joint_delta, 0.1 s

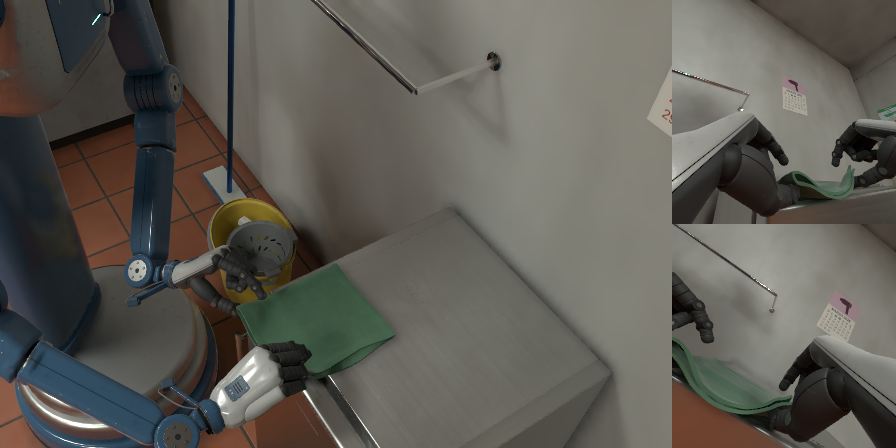R joints 0 27 -3 69 134 -59 -113, 663 -317 897, 54 62 -57, 40 41 82, 19, tips 21 37 177, 22 93 179, 9 62 106, -14 57 93, -30 56 85. L joints 12 0 -84 59 81 86 -29, 532 -189 890, 91 -33 -26, -38 -37 -85, 19, tips 21 -38 177, 22 -96 178, 9 -62 106, -14 -57 94, -31 -55 84. Torso joints 633. Camera 846 -1044 2176, -11 65 -75, 98 22 4

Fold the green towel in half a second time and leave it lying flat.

R500499501496500496497493t500505500i500493500m500500500r500500500l501500499 L499497500495499501502493t500495500i500506500m500501500r500500500l500500499
